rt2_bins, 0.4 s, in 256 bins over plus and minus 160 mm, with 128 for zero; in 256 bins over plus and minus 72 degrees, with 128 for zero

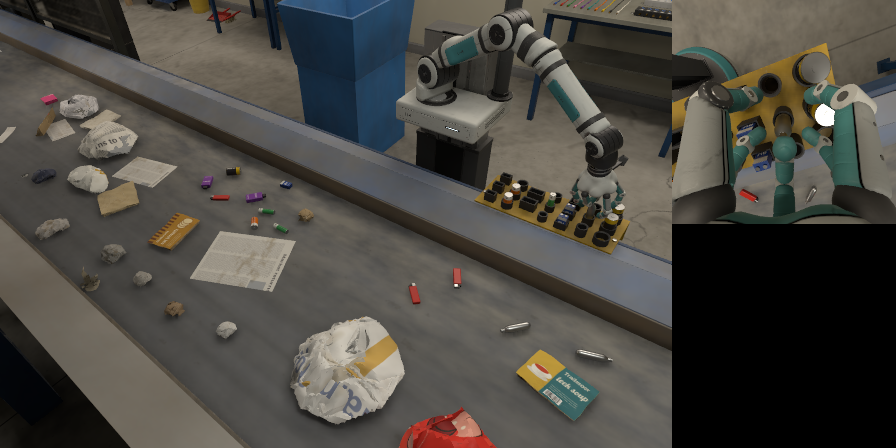R 201 637 205, -20 8 -98, 94 30 -17, 54, tips 0 -51 146, 48 -16 147, 19 26 147, 13 -17 93, -30 -10 147. Base. Camera 1488 843 1189, -53 -53 -66, -65 76 -8

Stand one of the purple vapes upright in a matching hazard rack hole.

0 128 128 137 128 128 128 166 128 128 128 128 128 128 128 128 128 128 128 128 128 128 128 128 128 128
